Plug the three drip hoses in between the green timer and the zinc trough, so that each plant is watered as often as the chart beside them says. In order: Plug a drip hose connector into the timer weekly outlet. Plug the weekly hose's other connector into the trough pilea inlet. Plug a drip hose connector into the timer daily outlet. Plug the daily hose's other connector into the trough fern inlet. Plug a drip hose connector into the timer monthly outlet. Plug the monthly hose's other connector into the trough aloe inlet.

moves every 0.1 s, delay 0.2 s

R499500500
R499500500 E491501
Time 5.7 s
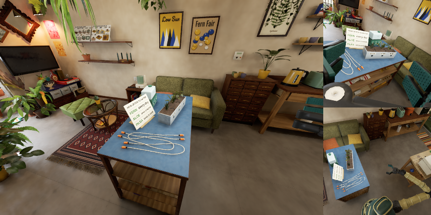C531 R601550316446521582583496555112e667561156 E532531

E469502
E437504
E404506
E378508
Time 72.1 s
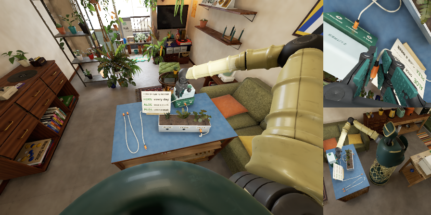C548 R537659424497597523413509451014e622545347 E489548

R518523502492515502500
R513533500495511501500
R509544499498506500500e497523508
R504550499
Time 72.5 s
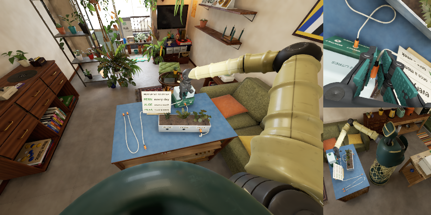C548 R545668425498600509404500471014e623551348 E489548

R502552499
R501548498e492523509
R501542497
R500531497
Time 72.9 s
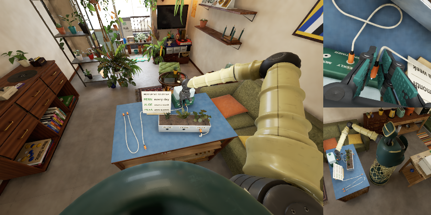C548 R547691424498600507403500474014e619561353 E488548

R499521498
R498510498
R499502499
hold
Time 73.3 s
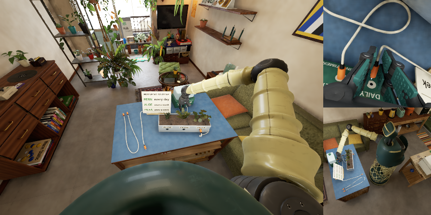C548 R547703424498600508403500474014e616568356 E489548

hold
R496500504500500501500
R493500509
R494500510
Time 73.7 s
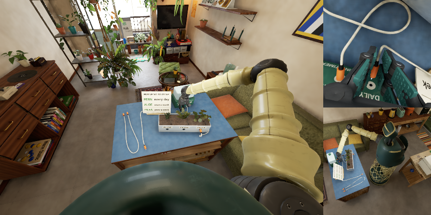C548 R547703424498600508403500474014e616569356 E489548

R496499509
R497499507e497504502
R498499507e499505501
R498499507
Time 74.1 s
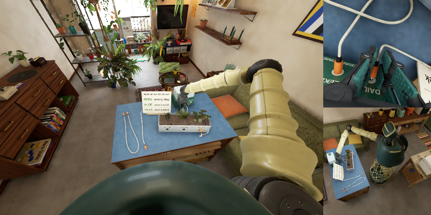C548 R545704428497600508403499474014e613570358 E489548

R497499508
R497500510
R496500510
R497500508
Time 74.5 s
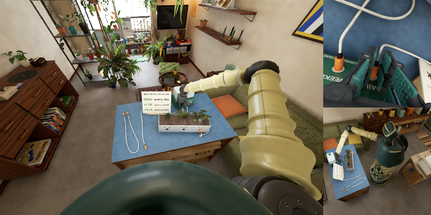C548 R545704430497600507403499474014e612571359 E489548

hold
hold
hold
R498501505
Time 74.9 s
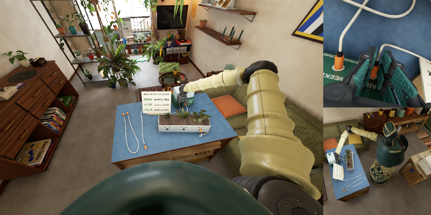C548 R544704431498600506403499474014e611572359 E489548

R499501504
R499501503
R499500502
hold
hold
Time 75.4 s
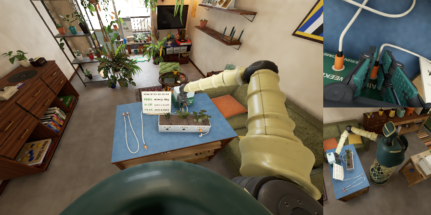C548 R544704431498600507403499474014e611572359 E489548

R498500502501500500514
hold
hold
hold
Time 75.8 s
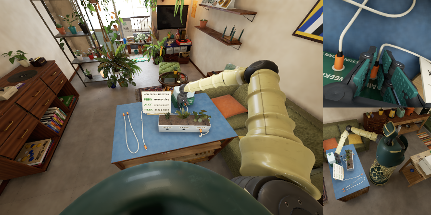C548 R544704431498600507403500474017e611571359 E489548

R500494498
R500484497
R499471496e510485493
R500459496e514480490
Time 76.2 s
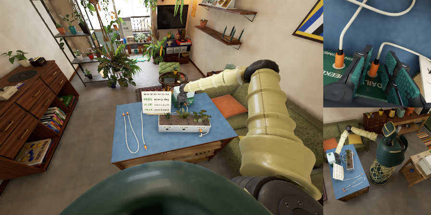C548 R544702431497600508403500474028e611571359 E489548

R502453496500500500504e515476488
R501449498e514474487
R501450497500497500504e513476487
R500454496501492499500e513479487
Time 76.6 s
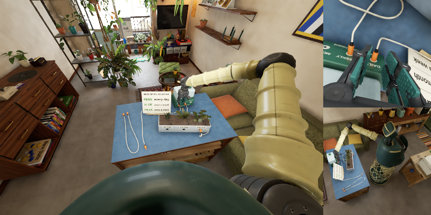C548 R544684429497600509403500474032e617562354 E489548

R497461493502488499500
R492468488505485498500
R487475483507483497503
R483483479507483497500e507487491
